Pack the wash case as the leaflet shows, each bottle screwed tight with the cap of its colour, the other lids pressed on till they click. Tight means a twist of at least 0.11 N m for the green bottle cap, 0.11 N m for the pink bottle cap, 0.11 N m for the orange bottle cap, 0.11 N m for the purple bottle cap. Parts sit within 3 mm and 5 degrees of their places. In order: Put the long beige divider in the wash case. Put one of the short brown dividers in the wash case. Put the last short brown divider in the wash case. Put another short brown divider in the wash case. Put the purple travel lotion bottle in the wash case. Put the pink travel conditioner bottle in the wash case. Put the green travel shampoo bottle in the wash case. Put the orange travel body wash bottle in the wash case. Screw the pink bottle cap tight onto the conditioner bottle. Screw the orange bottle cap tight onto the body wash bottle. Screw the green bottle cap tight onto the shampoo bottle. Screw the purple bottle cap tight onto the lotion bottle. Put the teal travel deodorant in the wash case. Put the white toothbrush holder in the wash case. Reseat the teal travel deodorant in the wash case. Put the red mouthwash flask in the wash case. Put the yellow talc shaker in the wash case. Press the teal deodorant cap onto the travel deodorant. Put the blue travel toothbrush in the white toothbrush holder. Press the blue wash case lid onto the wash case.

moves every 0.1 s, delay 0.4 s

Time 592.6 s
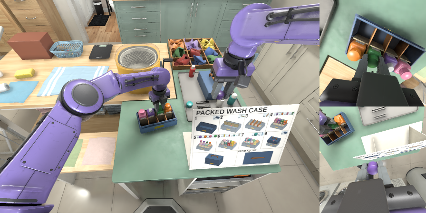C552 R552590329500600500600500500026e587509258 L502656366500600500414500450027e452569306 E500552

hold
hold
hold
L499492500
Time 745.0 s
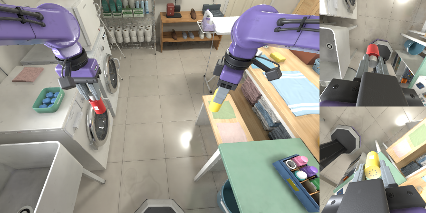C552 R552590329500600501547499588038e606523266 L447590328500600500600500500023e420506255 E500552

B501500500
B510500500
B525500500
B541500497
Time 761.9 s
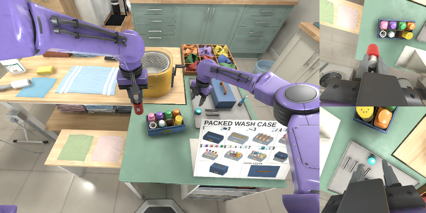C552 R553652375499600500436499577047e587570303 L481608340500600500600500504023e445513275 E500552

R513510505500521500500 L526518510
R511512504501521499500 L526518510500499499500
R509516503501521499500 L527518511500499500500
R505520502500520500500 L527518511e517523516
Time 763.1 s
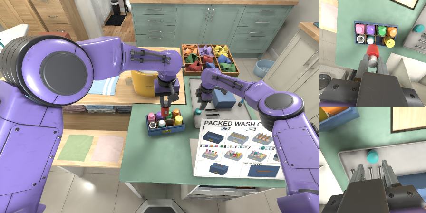C552 R562666379500600500500500600047e582579304 L509628350499600500600501509023e462535292 E500552

L504529500e497523510
L502523500e498518507
L501518500e500513505
L501510499
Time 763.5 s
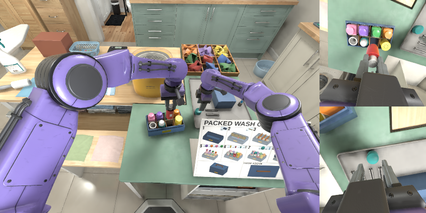C552 R562667379500600500502500600047e582580304 L515637352500600500599500510023e463544297 E500552

hold
hold
hold
hold
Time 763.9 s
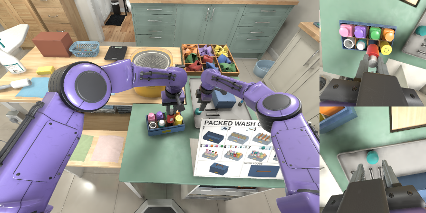C552 R562667379500600500502500600047e582579304 L516645352500600500599500510023e463551299 E500552

L500500500
L500501501
L500502501
L499503501500501500500
L499504500
L499506500500502500500
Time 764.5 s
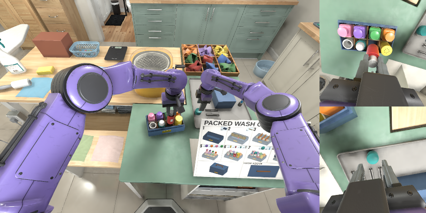C552 R562667379500600500502500600047e582580304 L516647352500600500599500510023e463552300 E500552

L500506500
L500507500500502500500
L500506500
L500507500
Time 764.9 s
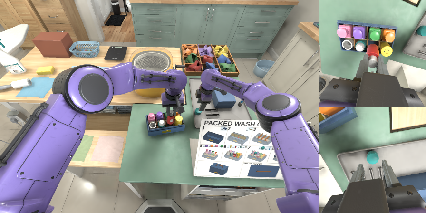C552 R562667379500600500502500600047e582580304 L516648352500600500600500509023e463553300 E500552

L500506500
L500507500
L500507500
L500507500
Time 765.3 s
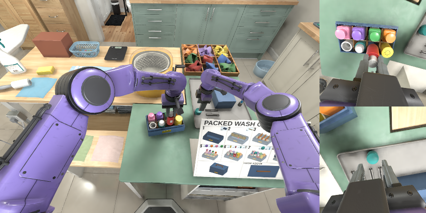C552 R562667379500600500502500600047e582580304 L516650352500600500600500507023e464554300 E500552

L499506500
L499506500
L499506500
L500507500
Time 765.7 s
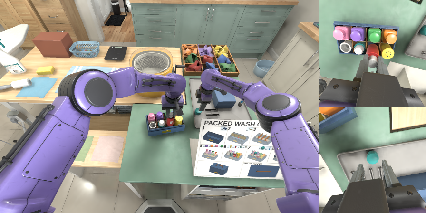C552 R562667379500600500502500600047e582580304 L516653352500600500600500507023e464556301 E500552

L500507500
L500506500e498507502
L500506500e496508503
L500506500e495508503
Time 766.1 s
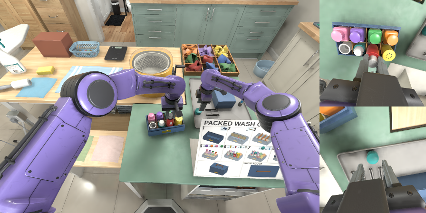C552 R562667379500600500502500600047e582580304 L516655352500600500600500507023e464558301 E500552

L500506500e497507503
L500506500
L500507499
L500507499
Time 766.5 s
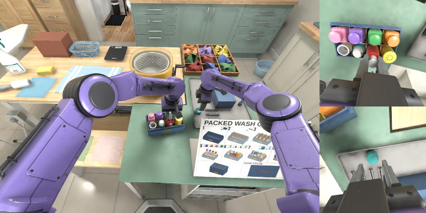C552 R562667379500600500502500600047e582580304 L516657352500600500600500507023e464560302 E500552

L501507499
L501506500
L501507500
L500507500
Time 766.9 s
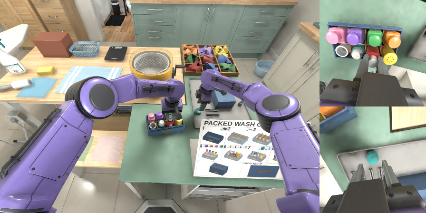C552 R562668379500600500502500600047e582580304 L516660352500600500600500507023e463563302 E500552

L500507499
L499507499
L499506499
L499506500
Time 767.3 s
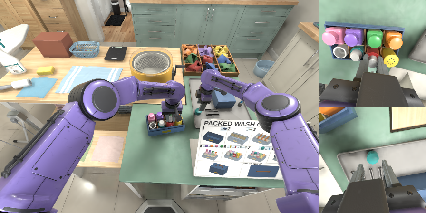C552 R562668379500600500502500600047e582580304 L516663352500600500600500507023e464564302 E500552

L500505500
L500504500
L500500500
hold
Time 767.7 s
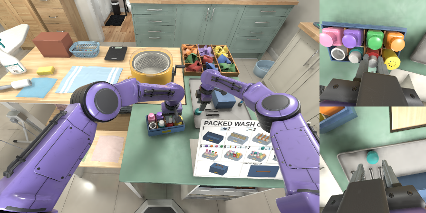C552 R562668379500600500502500600047e582580304 L516665352500600500600500507023e464566302 E500552

hold
hold
hold
hold
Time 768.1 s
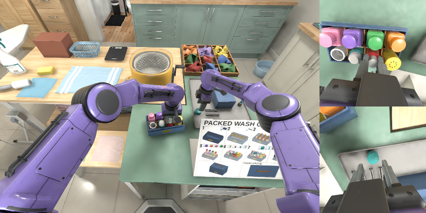C552 R562668379500600501502500600047e582580305 L516666352500600500600500507023e465567303 E500552

L500500500500501500514
L500500500500501500508
hold
hold
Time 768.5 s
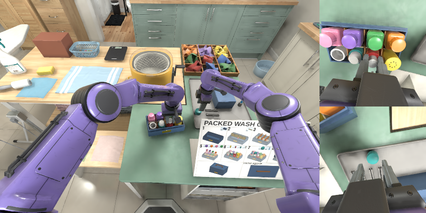C552 R562668379500600500502500600047e582580304 L516666352500600500600500507023e465567303 E500552

hold
hold
hold
hold
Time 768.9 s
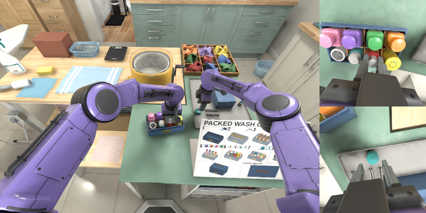C552 R562668379500600500502500600047e582580304 L516666352500600500600500506023e465566302 E500552

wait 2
L500494500
R500501500 L500487500
R500502500 L500478500
R500503500 L499472499
R500504500 L498465499
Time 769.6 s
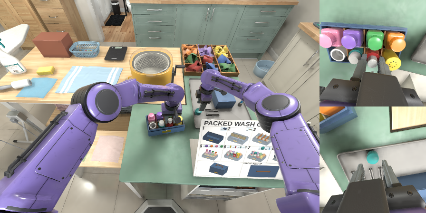C552 R562668379500600500502500600047e582580304 L516666352500600500600500506031e465567302 E500552

R500504500 L497461498
R500505500 L492461496
R500505500 L486463495
R500505500 L480466493e478469495
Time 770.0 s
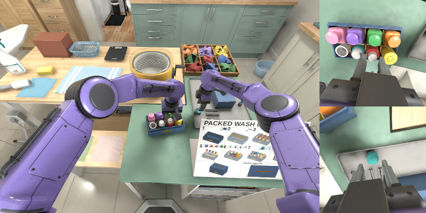C552 R562669379500600500502500600047e581581304 L516659352500600500600500506031e464562302 E500552

R499504500 L477468491e474470494
R499504500 L474469490499501500500
R499504500 L473470489
R500504499 L472470490
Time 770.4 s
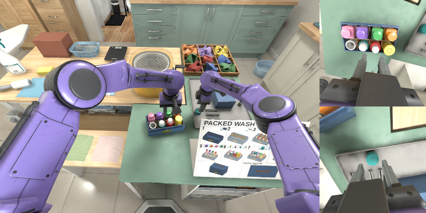C552 R562670379500600500502500600047e580582304 L513645351500600501600500506031e460551301 E500552

R500505499 L472471490500501501500
R500505500 L472471490
R500505500 L473472490500501500500
R500504500 L473471490499501500500
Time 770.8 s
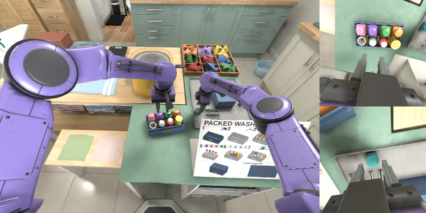C552 R562672379500600500502500600047e580583304 L504635348500600500600500505031e451540298 E500552

R500505499 L472471490e472482486
R500505499 L471471490499501501500
R500505500 L470473490
R500504500 L468474490500501500500
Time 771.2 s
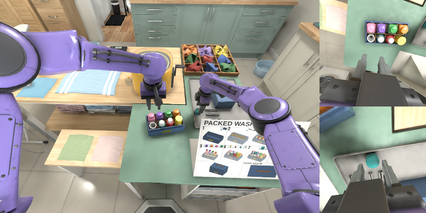C552 R562673379500600500502500600047e579584304 L495625344500600501600500504031e442531293 E500552

R500504500 L467476490500501500500
R500505500 L465477490
R500505500 L465478490499501501500e470492480
R499505500 L465478490
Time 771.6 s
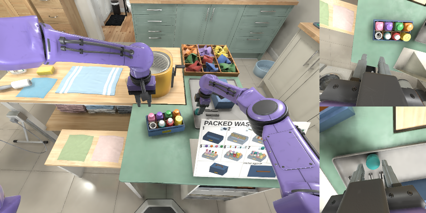C552 R562675379500600500502500600047e578585304 L485615341500600501600500503031e433524288 E500552

R499504500 L465478489499501501500
R499504500 L465479489
R500505500 L465479488499501500500
R500505500 L465478489
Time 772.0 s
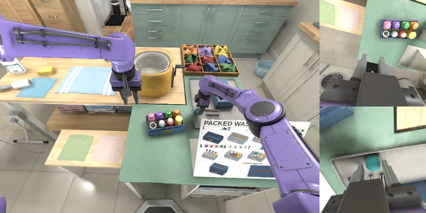C552 R562677379500600500502500600047e577587304 L473607337500600501600500502031e423520280 E500552

R500505500 L465477491500501500500e474500477
R500504500 L467479492e476501479
R500504500 L470482493500501501500e479502481
L476486493
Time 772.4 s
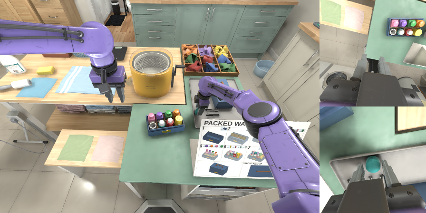C552 R562678379500600500502500600047e576588304 L461599334500600500600500501031e413518272 E500552

R500502500 L482490494
L489493496
hold
L498499500
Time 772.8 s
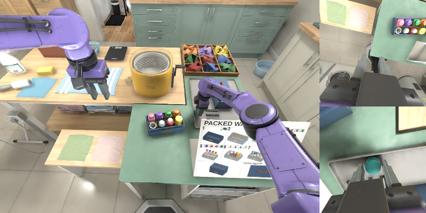C552 R562680379500600500502500600047e575590304 L451592331501600501600499500031e404518264 E500552

hold
hold
R500500500
R500500500500500500460
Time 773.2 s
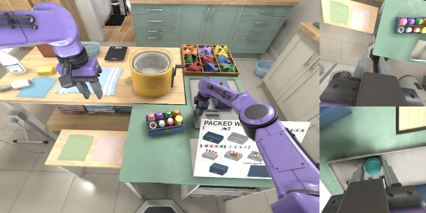C552 R562680379500600500502500600047e575590304 L447590329500600501600500500031e401518261 E500552

R500500500500500500460
R500500500500500500460
R500500500500500500490
R500500500500500500490
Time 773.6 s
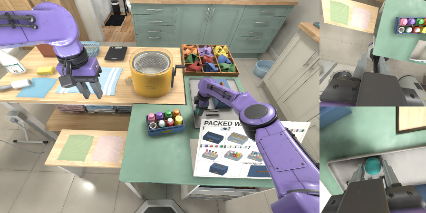C552 R562680379500600500502500600047e575590304 L447590330500600501600500500031e401518261 E500552

R500500500500500500490
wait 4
R500494500500501500500
R500487500500502500500
R500477500500503500500
R500470500500504500500
R500463499500505500500
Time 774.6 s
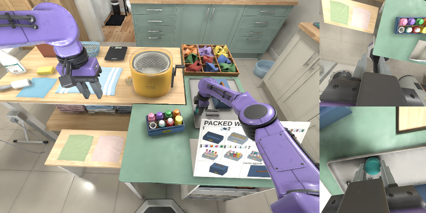C552 R562680379500600500502500600037e575590304 L447590330500600501600500500031e401518261 E500552

R498460499500506500500
R495461498499508500500
R489465497499511500500e507478499
R481472495499515500500
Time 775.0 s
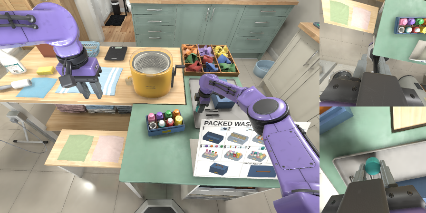C552 R562673379500600501506499600037e578584304 L447590330500600500600500500031e401518261 E500552

R473477494500518500500
R468481493500520500500
R465483492500521500500
R464483491499522500500
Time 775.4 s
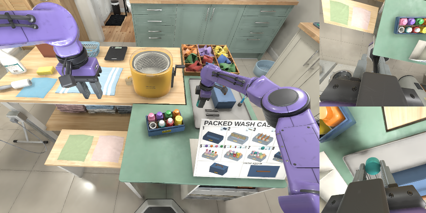C552 R559660379500600501517499599037e583574304 L447590330500600500600500500031e401518261 E500552

R465483491499522500500
R465484491499522500500
R465484491500521500500
R466486490500521500500e486487500
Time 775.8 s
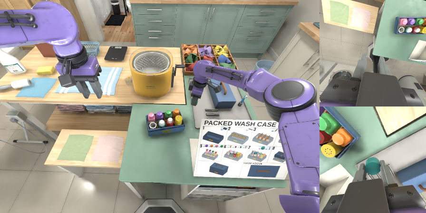C552 R549653376500600501540499592037e581568304 L447590330500600501600500500031e401518261 E500552

R466489487500521501500
R467493482500521501500
R467498478500520500500
R467500475500520500500
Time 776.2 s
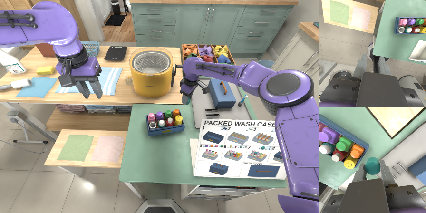C552 R537647373501600500562499578037e575562305 L447590330500600500600500500031e401518261 E500552

R467501473500520500500
R467502472500520500500
R468504472499520500500e484489497
R469507473499519500500
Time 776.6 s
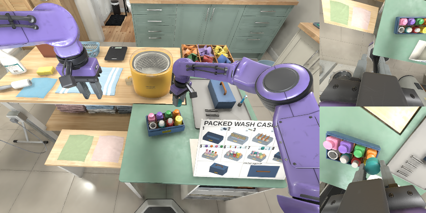C552 R525646367501600500579499561037e570557305 L447590330500600500600500500031e401518261 E500552

R472511476500518501500
R478518480500516501500
R484523485500513501500
R490523490500509500500
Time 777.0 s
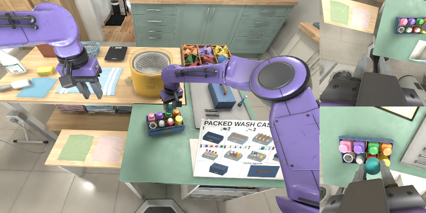C552 R514647358501600500592499540037e565552304 L447590330500600501600500500031e401518261 E500552

R494519493500506500500
R497512497500504500500
hold
hold
